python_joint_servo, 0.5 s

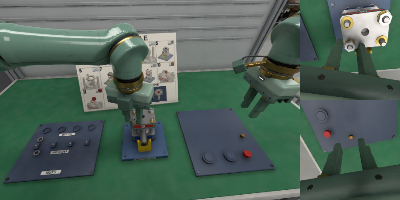R joints 125 59 -105 110 -113 111 -81, 469 -295 142, 0 0 -100, 100 8 0, 30. L joints 117 21 -98 104 -108 102 34, 455 49 116, 0 0 -100, -26 -96 0, 26. Torso joints 258. Base. Camera 184 0 431, 75 0 -67, 0 -100 0
right.servo_j([2.190, 1.033, -1.837, 1.923, -1.967, 1.944, -1.421])
right.gripper.move(0.030)
left.servo_j([2.041, 0.369, -1.715, 1.810, -1.883, 1.774, 0.593])
left.gripper.move(0.026)
torso.move(0.258)
base.move(0.000, 0.000, 0.000)

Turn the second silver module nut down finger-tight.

left.servo_j([2.041, 0.368, -1.715, 1.810, -1.882, 1.775, 0.587])
left.gripper.move(0.013)
